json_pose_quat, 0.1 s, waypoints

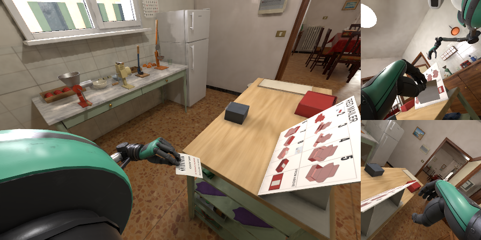R 515 -215 1173, 44 16 -88, 83 31 47, 49, tips 15 14 124, 21 79 126, 4 79 125, -13 80 122, -27 82 109. L 309 279 959, 39 -84 -37, -16 34 -93, 0, tips 15 -42 124, 24 -52 125, 6 -54 125, -10 -42 56, -22 -42 51. Base. Head 41 32. Camera 107 57 1351, 59 55 -59, 65 -76 -6
{"right": {"position": [0.515, -0.215, 1.173], "rotation": [0.138, 0.555, 0.796, 0.198], "gripper": 0.049, "thumb": [0.015, 0.014, 0.124], "index": [0.021, 0.079, 0.126], "middle": [0.004, 0.079, 0.125], "ring": [-0.013, 0.080, 0.122], "little": [-0.027, 0.082, 0.109]}, "left": {"position": [0.309, 0.279, 0.959], "rotation": [0.123, -0.180, 0.809, -0.546], "gripper": 0.000, "thumb": [0.015, -0.042, 0.124], "index": [0.024, -0.052, 0.125], "middle": [0.006, -0.054, 0.125], "ring": [-0.010, -0.042, 0.056], "little": [-0.022, -0.042, 0.051]}, "base": [0.000, 0.000, 0.000], "head": [0.709, 0.562]}

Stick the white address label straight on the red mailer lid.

{"right": {"position": [0.515, -0.214, 1.173], "thumb": [0.015, 0.015, 0.124], "ring": [-0.013, 0.079, 0.122]}, "left": {"position": [0.309, 0.280, 0.959], "thumb": [0.017, -0.052, 0.120], "index": [0.022, -0.045, 0.122], "middle": [0.006, -0.048, 0.122], "ring": [-0.010, -0.043, 0.056], "little": [-0.021, -0.041, 0.052]}, "base": [0.000, -0.025, 0.000]}
